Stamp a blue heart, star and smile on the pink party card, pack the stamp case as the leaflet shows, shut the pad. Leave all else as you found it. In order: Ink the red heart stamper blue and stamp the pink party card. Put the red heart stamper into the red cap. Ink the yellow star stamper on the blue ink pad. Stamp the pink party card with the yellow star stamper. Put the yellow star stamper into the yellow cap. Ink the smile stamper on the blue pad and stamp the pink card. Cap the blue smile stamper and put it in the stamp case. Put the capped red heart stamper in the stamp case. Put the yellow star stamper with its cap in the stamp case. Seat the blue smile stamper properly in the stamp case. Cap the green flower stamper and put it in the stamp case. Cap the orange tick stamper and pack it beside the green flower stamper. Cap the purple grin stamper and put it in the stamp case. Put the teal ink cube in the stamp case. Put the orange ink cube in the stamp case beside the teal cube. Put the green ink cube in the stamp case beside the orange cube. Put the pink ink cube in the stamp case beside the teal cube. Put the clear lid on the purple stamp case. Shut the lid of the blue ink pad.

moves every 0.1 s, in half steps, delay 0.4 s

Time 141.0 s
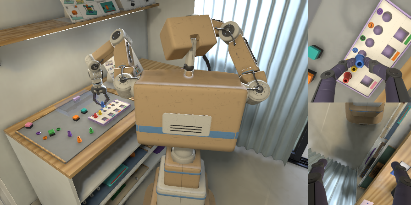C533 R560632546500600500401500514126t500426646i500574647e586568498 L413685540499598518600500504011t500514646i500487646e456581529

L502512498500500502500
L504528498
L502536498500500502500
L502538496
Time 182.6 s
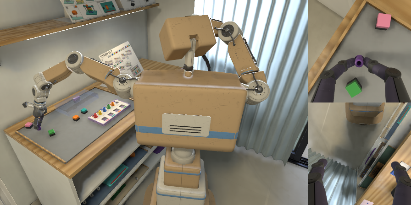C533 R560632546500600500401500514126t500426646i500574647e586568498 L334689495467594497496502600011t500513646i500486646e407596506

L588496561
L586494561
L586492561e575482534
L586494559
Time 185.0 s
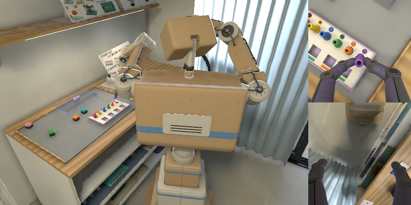C533 R560632546500600500401500514126t500426646i500574647e585568497 L431685566467594496496503600011t500513646i500486646e485587529

L502538500
L502530498
L502520496
L502514496
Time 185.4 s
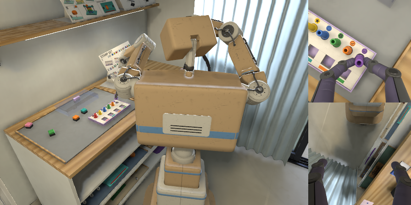C533 R560632546500600500401500514126t500426646i500574647e585568497 L431689566467594497496502600011t500513646i500486646e485591531

L500512498
L500506498
hold
hold
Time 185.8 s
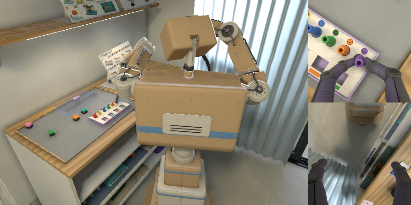C533 R560632546500600500401500514126t500426646i500574647e586568497 L431697566467594497496502600011t500513646i500486646e484595532

L500496498
hold
hold
hold
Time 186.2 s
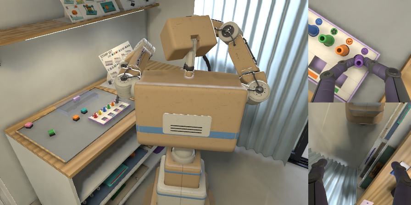C533 R560632546500600500401500514126t500426646i500574647e585568497 L431697566467594498496501600011t500513646i500486646e484596532

Lt500486494i500522490
Lt500494497i500510496
Lt500501500i500499500
Lt500502500i500497500
L502498498t500504500i500496500
Lt500508500i500494500
Lt500509500
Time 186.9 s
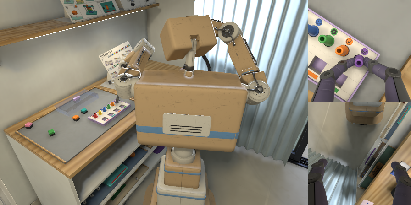C533 R560632546500600500401500514126t500426646i500574647e585568497 L431697566467595498496501600012t500514646i500485646e484596532

Lt500508501i500497500
Lt500506501
L502488496
L502476496
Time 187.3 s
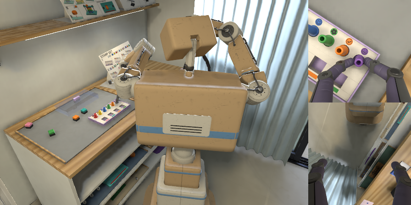C533 R560632546500600500401500514126t500426646i500574647e585568497 L431697566467594498496501600022t500519645i500480647e484596532

L494464495500502498500t500499500
L487456491500504498500t500499500i500498500
L460462474500514496500
L428474456499526494500t500501500i500497500
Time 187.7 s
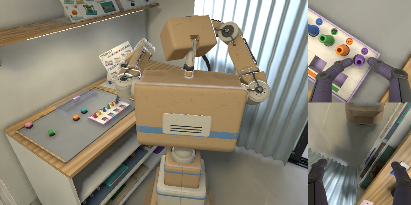C533 R560632546500600500401500514126t500426646i500574647e585568497 L431695566467595498496501600031t500526646i500478647e484594532

L407484448499534492500t500502500i500497500
L403488446499534492500
L403488446497534492500t500503500i500496500e407492504
L405486444497534492500t500502500i500498500e398492497
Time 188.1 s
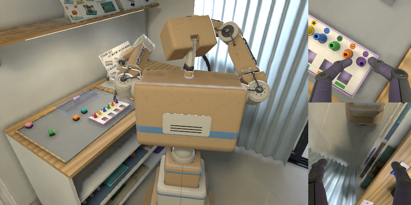C533 R560632546500600500401500514126t500426646i500574647e585568497 L422688561470596501507501600032t500525646i500476647e480589531

L403486444499536492500t500504500i500495500e392498491
L405488446499536492500t500502500i500498500e393502483
L420490454499530494500t500503500i500496500
L445492466500520496500
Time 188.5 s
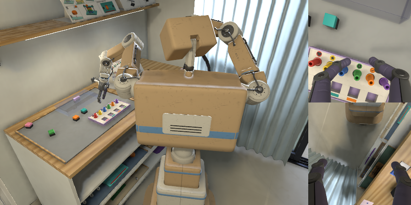C533 R560632546500600500401500514126t500426646i500574647e586568497 L400686550478597506533502594038t500528646i500473647e460587532

L468492481500512498500
hold
L500496496
hold
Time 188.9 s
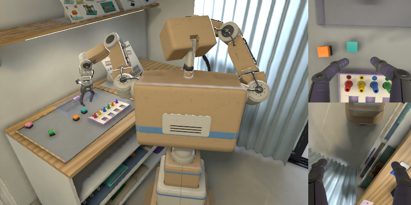C533 R560632546500600500401500514126t500426646i500574647e586568497 L383685541485598509553500585045t500531646i500469647e441587528

hold
L498510500
L494528503
L491542505
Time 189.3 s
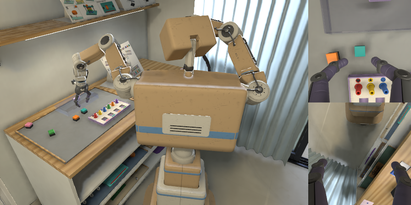C533 R560632546500600500401500514126t500426646i500574647e586568497 L381685540486599509554500584046t500532646i500469647e439588527

L493550505
L498544502
L500530500
L502514498
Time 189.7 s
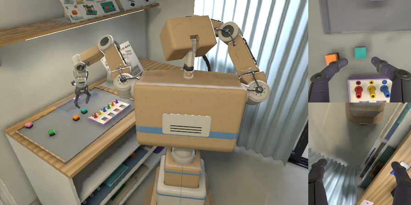C533 R560632546500600500401500514126t500426646i500574647e586568497 L380691541486599509554500584046t500532646i500468647e437592528

L502504498502502500500
hold
Lt500497500i500503500
Lt500494500i500505500
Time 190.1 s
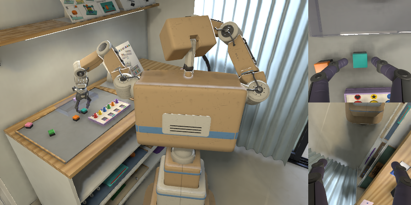C533 R560632546500600500401500514126t500426646i500574647e586568497 L379698541486599509554500584046t500532646i500468647e435598529

Li500505500
Lt500494500i500505500
Lt500494500i500505500
Lt500494500i500505500
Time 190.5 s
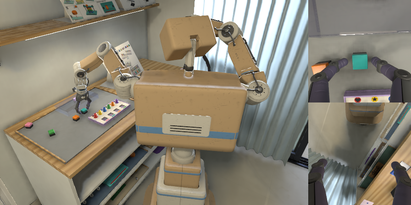C533 R560632546500600500401500514126t500426646i500574647e586568497 L379699541486598510555499584044t500530646i500470647e435598529

Lt500494500i500505500
Lt500497500i500505500
Lt500495498i500507498
Lt500489495i500516494
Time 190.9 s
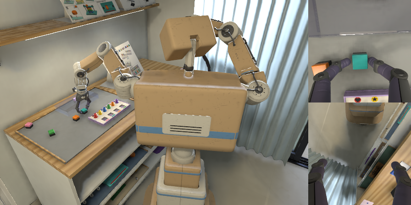C533 R560632546500600500401500514126t500426646i500574647e586568497 L379699541486598510555499584030t500523646i500476647e435598529

Lt500483493i500525490
Li500524490
Li500525490
Lt500484494
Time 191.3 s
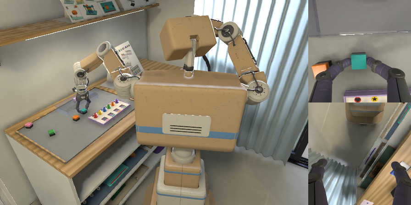C533 R560632546500600500401500514126t500426646i500574647e586568497 L379699541486598510555499584025t500520646i500478647e435598529

Li500524490
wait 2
L502474496
L506452497
L533446491e534456500
L562452484
L587466479
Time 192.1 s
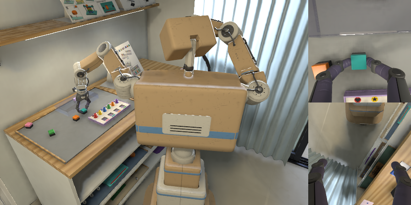C533 R560632546500600500401500514126t500426646i500574647e586568497 L379696541486598510555499583024t500519646i500478646e435597529

L601482476498498500500
L607488477
L607488479e589480499
L605488479e587478491
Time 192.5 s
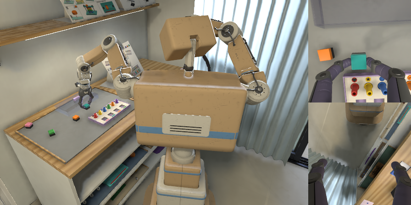C533 R560632546500600500401500514126t500426646i500574647e586568497 L391688539485598511555499583024t500519646i500478646e447587530

L597490476
L577492478
L552494479
L528496487
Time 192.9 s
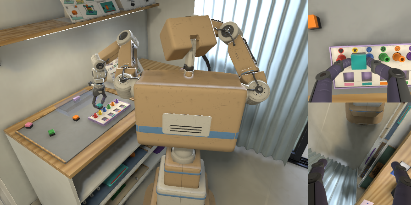C533 R560632546500600500401500514126t500426646i500574647e586568497 L414685534485598510554500584024t500519646i500478646e468583530

hold
hold
hold
hold
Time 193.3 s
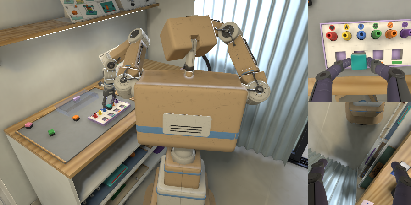C533 R560632546500600500401500514126t500426646i500574647e585568497 L426685531485598510554500584024t500519646i500478646e479581528

hold
L500514500488500497500
L500530502476500496500
L500534502478500496500
L500532500486500497500
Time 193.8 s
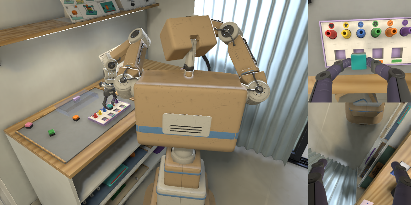C533 R560632546500600500401500514126t500426646i500574647e585568497 L426685531486599509554500584024t500519646i500478646e479581528

L500522498492500499500
L500512498
L502504498
L502502500502500500500
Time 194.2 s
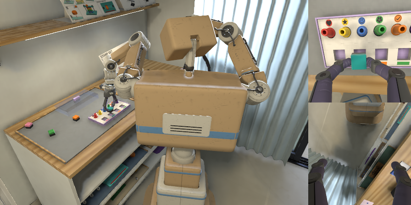C533 R560632546500600500401500514126t500426646i500574647e585568497 L426692531489599494554511583024t500519646i500478646e477589531

L500500502506500501500
L500498500510500503500
L500498496514500503500
L503498492518500504500
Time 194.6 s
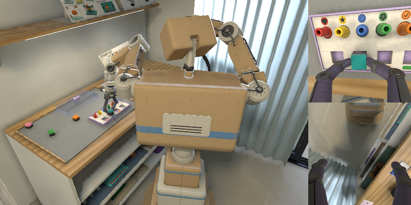C533 R560632546500600500401500514126t500426646i500574647e586568497 L426695531489599493554512583024t500519646i500478646e477591532

L503502492518500504500
L503506492514500503500
L503508494
L502508496504500500500e494504503
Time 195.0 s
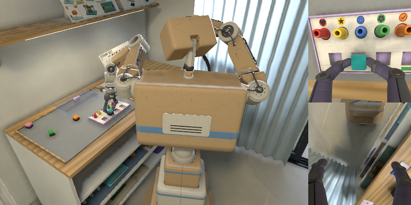C533 R560632546500600500401500514126t500426646i500574647e585568497 L425695531487599501554506584024t500519646i500478646e477591532

L502504496502500500500
L500500496
hold
hold
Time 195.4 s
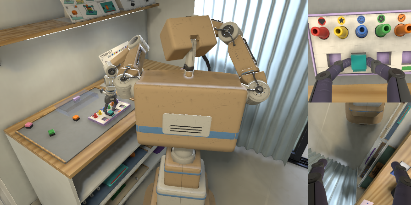C533 R560632546500600500401500514126t500426646i500574647e585568497 L426697531485599509554500584024t500519646i500478646e476592533

L500496498
hold
hold
hold
L502498498t500485495i500522492
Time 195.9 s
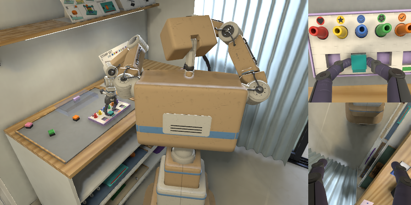C533 R560632546500600500401500514126t500426646i500574647e585568497 L426697531486598510554500584024t500519646i500479646e475591533

Lt500493498i500510497
Lt500501500i500499500
Lt500503500i500498500
Lt500504500i500497500
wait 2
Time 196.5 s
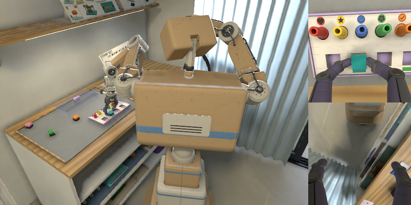C533 R560632546500600500401500514126t500426646i500574647e586568497 L426697531485598510554500584025t500520646i500478646e475591533

Li500498500
Lt500502500i500497500
L502490496
L502478496
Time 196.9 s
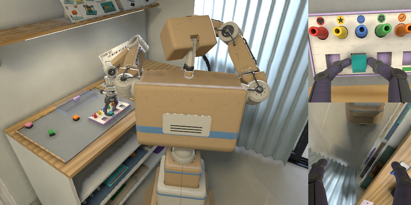C533 R560632546500600500401500514126t500426646i500574647e586568497 L426697531485598510554500584031t500523646i500475646e475591533

L496464498t500502500i500501500
L486454499t500503500i500500501
L456460501498498496500
L419474504495496493500t500503500i500498500
L399484488495494491500
